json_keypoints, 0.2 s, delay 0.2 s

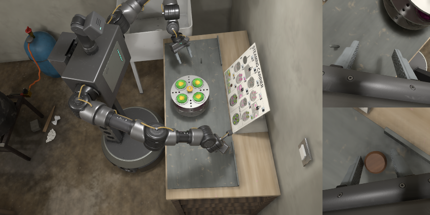R 730 -168 40, 20 37 -91, 88 -48 0, 55. L 427 277 161, 36 -34 -87, -69 -72 0, 68. Camera 744 -729 1506, -24 43 -87, 96 26 -14
{"right": {"points": [706.1, -212.5, 148.9, 697.3, -150.0, 40.1, 763.5, -186.1, 40.1]}, "left": {"points": [383.3, 318.1, 264.7, 396.4, 245.0, 160.7, 457.0, 308.6, 160.7]}}

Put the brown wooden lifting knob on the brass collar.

{"right": {"points": [706.1, -212.8, 146.8, 707.2, -155.6, 38.0, 754.1, -181.3, 38.1]}, "left": {"points": [382.9, 317.8, 264.9, 396.1, 244.7, 161.0, 456.7, 308.3, 161.0]}}
